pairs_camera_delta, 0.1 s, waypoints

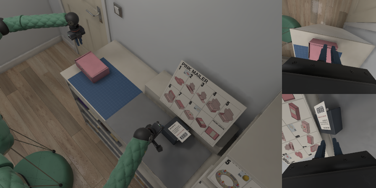R 107 193 1174, 47 -2 88, -56 77 32, 24. L -449 -370 1575, 0 56 83, 75 -55 37, 14. Base. Camera 1253, 0 -56 -83

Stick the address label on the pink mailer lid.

R: position x=+42 y=+32 z=-16 rotation rx=-0.3 ry=+4.0 rz=-0.6 | L: position x=-1 y=+0 z=+1 rotation rx=+0.3 ry=+0.1 rz=-0.4 grip=-1 | base forward=+0 left=+0 turn_left=+0.0
